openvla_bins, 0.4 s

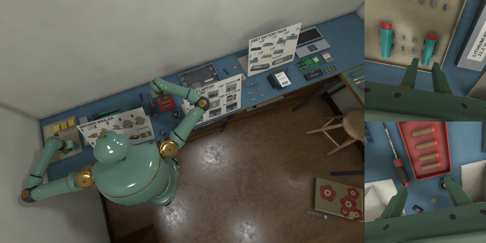R -141 -160 1304, 2 30 95, 94 -33 8, 73. L -778 195 1328, 2 30 95, 94 -34 8, 27. Base. Camera 1354, -2 -30 -95

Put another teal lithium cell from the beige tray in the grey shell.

128 128 128 128 128 128 169 129 131 135 128 128 128 63 128 128 128
